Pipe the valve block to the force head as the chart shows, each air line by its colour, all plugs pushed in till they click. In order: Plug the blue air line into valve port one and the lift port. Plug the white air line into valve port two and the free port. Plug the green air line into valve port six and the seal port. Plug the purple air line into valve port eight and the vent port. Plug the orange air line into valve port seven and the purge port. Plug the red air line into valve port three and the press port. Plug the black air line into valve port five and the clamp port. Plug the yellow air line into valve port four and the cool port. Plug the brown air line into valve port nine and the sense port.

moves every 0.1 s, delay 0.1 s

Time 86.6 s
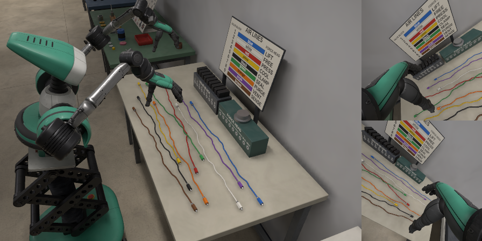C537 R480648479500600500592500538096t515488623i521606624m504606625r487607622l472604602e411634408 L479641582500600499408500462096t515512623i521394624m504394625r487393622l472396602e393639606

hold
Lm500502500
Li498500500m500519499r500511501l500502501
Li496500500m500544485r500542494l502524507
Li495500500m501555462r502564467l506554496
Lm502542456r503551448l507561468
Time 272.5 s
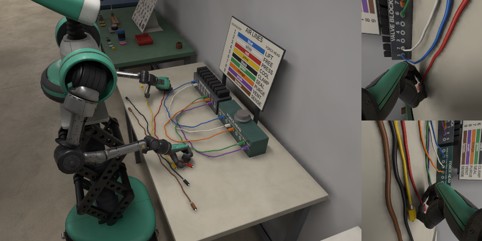C537 R507740486556574464554500584000t518535606i519556607m506543573r490540564l479539558e396685441 L471742650502574567400500503000t518464606i519443608m507456574r490460566l479461559e365684615

Rt501507497i501493498m500500497r500500497l501500497 Li502509496m500500497r500500497l501500497
R499499500m500500497r500500497l501501497 L499500500m500500497r500500497
R497493500t501508496i501493497m500500497 L497491496t501492496m500500497r500500497l501499498
R493485499t501509496i502492496m500500497r500500497l500500498 L493482493m500500497r500500497l500500498
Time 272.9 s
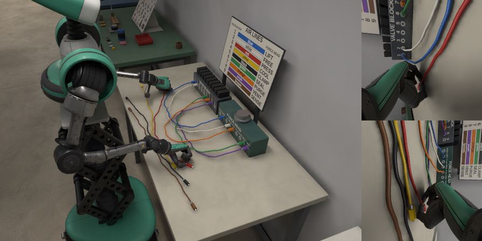C537 R506739486556575464554500584000t518535606i519556608m506544569r490540561l479540555e396685440 L471741650502574567400500503000t518464606i520444608m507456570r490460562l479460556e364683616

R487477499t500506498i501494497m500500497l500500498 L483476489t500493497i500507496m500500497r500500497l500500498
R481474500t500504499i500496498m500500497r500501497l500500498 L470479484m500500497r500500497l500500498
R474474504500498500500i500495498m500500497l500501498 L459484481m500500497l500499498
R471476510500496501500t501505497i501494497m500501498 L453488479t501492496i502509495m500500497r500499498l500499498
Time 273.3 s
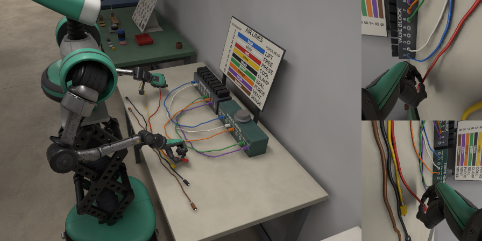C537 R498729487557575465553500585000t517535606i519556608m506544565r490541558l479540552e389680437 L460732643502574567400500503000t517464606i518444608m507456566r490460559l479460553e352678616

R477482524499491502500t501506497m500501498r500501499l500501499 L450490478t501491496r500499498l500499498
R488489538499488503500t501507496i501493496l500501499 L453491478500501500500m500499498
R496494545499486504500t501506498i501494497m500501499r499501499e525514501 L466491478500507501500r500499499l500499499e467470502
R500496547499485504500t501505498i501495497r499501499 L481491478499513503500
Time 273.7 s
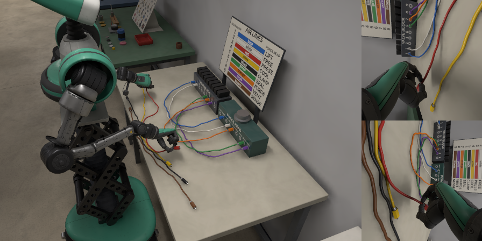C537 R492724500559576473539503592000t517536606i519555608m506545563r490541557l478541551e392680436 L442728634505574567400500508000t517464607i519444609m507455563r490459557l478459551e335667614

R504497547499485504500t501506498i501494497 L497493481498517504500
R509497546499485503500t501507497i501493496r500501499 L510495486498518503500t501491495r499498499
R515499544499486503500t501508496 L520497490498518503500t501492496
R520500541499486503500t502509496i502491495 L525497492498519504500t501494497i500506496
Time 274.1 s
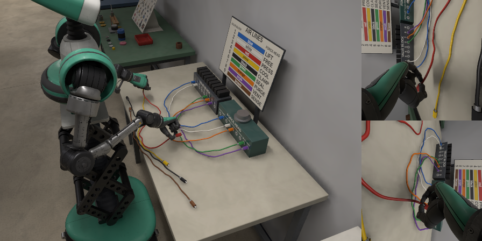C537 R495723520561578483519507598000t517536606i519555608m506545563r490542556l478541551e409688440 L445726627518576562405496532000t517464607i519444609m507455563r490457556l478458551e337658625

R526501538499486502500r500501500 L529498495499519504500t501495498i500505497
R530502536499487502500e547508523 L534499498499519503500t501494497i501506496
R532502534499488502500 L539500502499518503500i502507496e538495522
R532502532499489501500 L543500505500518503500t501492496i502508495e538503515
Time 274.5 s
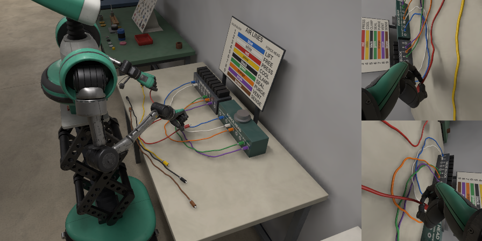C537 R506723536561579492500510599000t517536606i520555609m506545563r490543556l478541551e429692450 L460725626529578555418492556000t518464606i519445608m507455563r490457556l478458551e352653638

R532502531499489501500 L547501507500518502500t501492496i501508495e539509510
R532502531499489501500 L551502509500518502500t501491496i501509495e543510507
R533502532499489501500 L554502510501518502500e547511504
R533502533499489500500 L555501509501519501500e550512500
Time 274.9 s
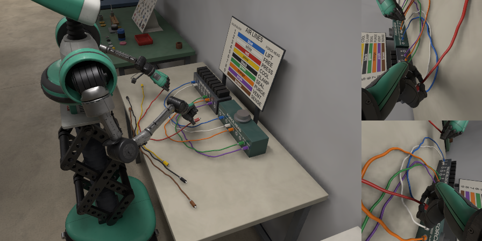C537 R519724550561579499484514598000t517536606i520555608m506545563r490543556l478541551e445690461 L480726630539579548435487575000t518463606i520445608m507455563r490457556l478458551e370657641

R532503531499489501500 L554503509501519502500
R529503529499490501500 L553502509501519502500
R525506524499491502500 L546504506501516502500
R521508519499493503500 L537507504500513503500
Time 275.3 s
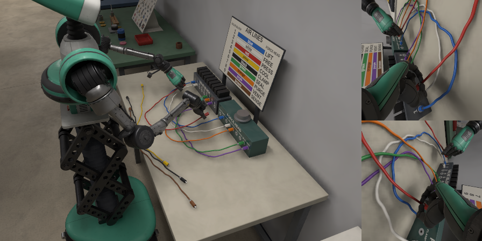C537 R531726562559580505470516594000t518536606i520555608m506545563r490543556l478541551e459685474 L502728634547580537456485589000t518463606i521446608m507455563r490457556l478458551e391663637

R516510512500495504500e520485517 L526510503499509504500
R511509507500497504500e517487511 L517511502499506504500
R506506502e510492505 L509508500t501493496i500508495
R502502501500499501500t501508496i501492495e504497503 Lt500495498i499505497
